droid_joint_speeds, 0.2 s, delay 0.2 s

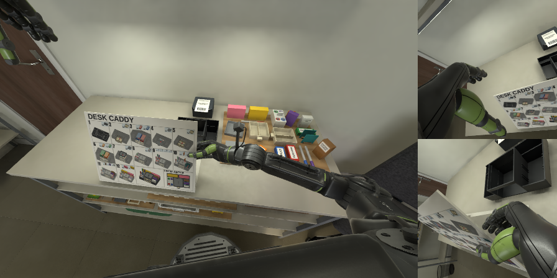R joints 32 45 -59 120 40 -30 120, 423 9 160, -2 99 -14, 87 -5 -49, 31, tips 15 23 124, 21 69 125, 4 69 125, -12 70 122, -27 71 109. L joints 104 48 -48 94 75 -115 37, 467 284 513, 0 0 -100, -100 0 0, 96, tips 15 12 123, 21 -106 124, 4 -106 125, -13 -107 122, -28 -104 102. Torso joints 452. Base. Head -8 50. Camera 99 -10 616, 63 -9 -77, -14 -99 0

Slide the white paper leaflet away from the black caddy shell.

[0.00, 0.00, 0.00, 0.00, 0.00, 0.00, 0.00, 0.82, 0.000, 0.016, 0.000, 0.000, -0.016, 0.000, 0.000, -0.016, 0.000, 0.000, -0.019, 0.000, 0.000, -0.016, 0.000, 0.00, 0.00, 0.00, 0.00, 0.00, 0.00, 0.00, 0.00, 0.000, 0.000, 0.000, 0.000, 0.000, 0.000, 0.000, 0.000, 0.000, 0.000, 0.000, 0.000, 0.000, 0.000, 0.000, 0.000, 0.000, 0.000, 0.00, 0.00, 0.00]
